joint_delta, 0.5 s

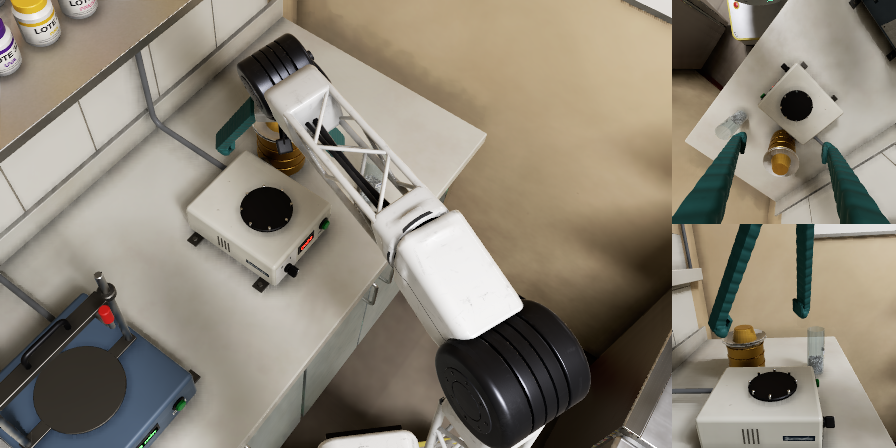R joints -23 0 97 -13 62 34, 748 196 1110, 40 -5 -91, 13 99 0, 190. Torso joints 180. Camera -116 297 2250, 50 -14 -85, -16 -99 6

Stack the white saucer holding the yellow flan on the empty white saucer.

done
